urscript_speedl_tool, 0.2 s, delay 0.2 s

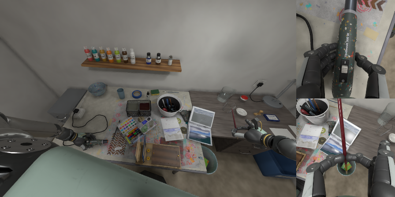R 526 588 271, -10 72 69, 95 -13 28, 1, tips 0 -11 129, 23 87 142, 0 8 131, -23 79 145. L -455 854 274, 38 92 4, 12 0 -99, 36, tips 0 27 144, 23 -27 147, 0 -26 146, -23 -24 145. Base. Head 17 49. Camera 880, 0 75 66, 100 0 0

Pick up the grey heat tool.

speedl(in_tool([0.001, -0.001, 0.001, 0.00, 0.00, 0.00]), a=5) # right
rq_move(254) # right
set_thumb([0.000, 0.000, 0.000]) # right
set_index([0.000, 0.000, 0.000]) # right
set_middle([0.000, 0.000, 0.000]) # right
set_ring([0.000, 0.000, 0.000]) # right
speedl(in_tool([0.029, 0.002, -0.075, 0.00, 0.00, 0.00]), a=5) # left
rq_move(214) # left
set_thumb([0.000, -0.005, 0.000]) # left
set_index([0.000, 0.000, 0.000]) # left
set_middle([0.000, 0.000, 0.000]) # left
set_ring([0.000, 0.000, 0.000]) # left
set_base([0.000, 0.000, 0.00])
set_head([0.00, 0.00])
